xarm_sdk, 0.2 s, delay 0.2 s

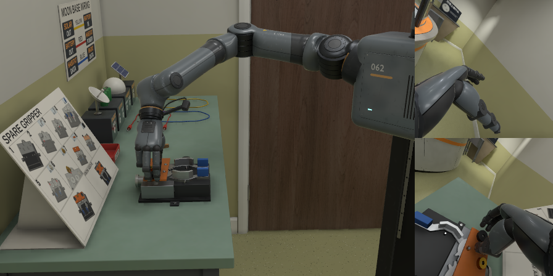R 587 -405 899, 0 0 -100, 73 69 0, 37, tips 17 20 124, 26 74 124, 6 73 124, -13 40 67. L 445 285 1120, 71 -68 -21, -69 -73 3, 96, tips 17 13 122, 29 -106 123, 6 -107 125, -18 -107 121. Camera 1203 530 1396, -61 -72 -34, -76 65 -2
right.set_servo_cartesian([586.7, -404.8, 899.4, 179.7, -0.1, 133.5])
right.set_gripper_position(330)
right.move_thumb(16.8, 20.0, 123.5)
right.move_index(26.0, 73.9, 124.5)
right.move_middle(5.6, 73.5, 124.4)
right.move_ring(-13.1, 40.5, 66.5)
left.set_servo_cartesian([445.4, 284.7, 1120.4, 171.6, -77.9, -35.2])
left.set_gripper_position(850)
left.move_thumb(16.9, 12.6, 122.0)
left.move_index(29.1, -106.0, 123.5)
left.move_middle(5.6, -106.9, 124.6)
left.move_ring(-18.0, -107.0, 121.0)

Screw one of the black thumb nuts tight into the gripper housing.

right.set_servo_cartesian([586.9, -404.7, 899.3, 179.7, -0.1, 133.5])
right.set_gripper_position(219)
right.move_thumb(16.8, 26.8, 123.6)
right.move_index(25.8, 67.5, 124.4)
right.move_middle(5.6, 65.6, 124.4)
right.move_ring(-13.2, 40.4, 66.6)
left.set_servo_cartesian([445.5, 284.7, 1120.3, 171.5, -77.9, -35.2])
